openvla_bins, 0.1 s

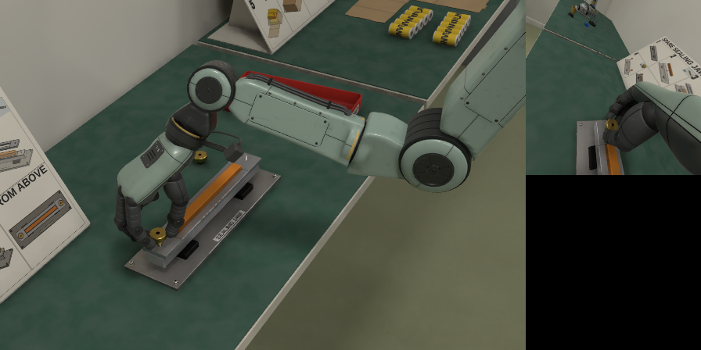R -169 93 1216, 4 79 61, -91 28 -31, 20, tips 21 37 148, 31 75 150, 8 76 149, -13 51 67. Camera 1737, -4 -79 -61

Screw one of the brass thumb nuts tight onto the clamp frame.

128 128 128 128 128 128 11 127 126 129 128 128 128 128 129 129 128 128 128
